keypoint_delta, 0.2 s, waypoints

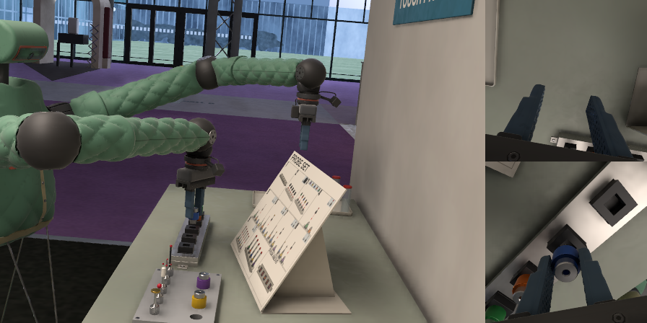R -93 453 1618, 0 100 0, -55 0 -84, 27. L 202 283 1834, 0 100 0, -4 0 -100, 46. Base. Camera 1375, 1 19 98, 100 -8 0

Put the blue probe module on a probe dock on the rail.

R499511498486500480516501525 L500500500500500500500500500 B500500500
